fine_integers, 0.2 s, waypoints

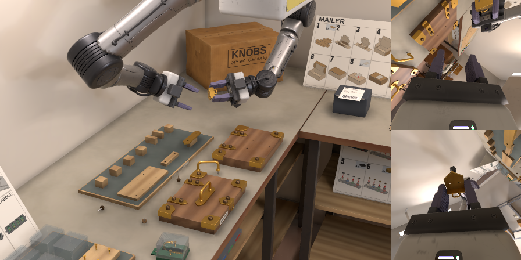R 212 -95 966, 72 69 -5, -49 46 -74, 35. L 225 59 999, -54 -66 -52, -14 -54 83, 46. Base. Camera -539 1464 1648, 42 -80 -43, -89 -46 -1
21245,-9507,96629,-11603,11298,-541,3480,22494,5949,99891,21068,-4810,-5421,4628,0,0,0

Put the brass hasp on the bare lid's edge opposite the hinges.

21005,-8796,97779,-11658,9345,-546,2495,23900,2473,100646,20056,-2817,-5954,4628,-4,1,-5
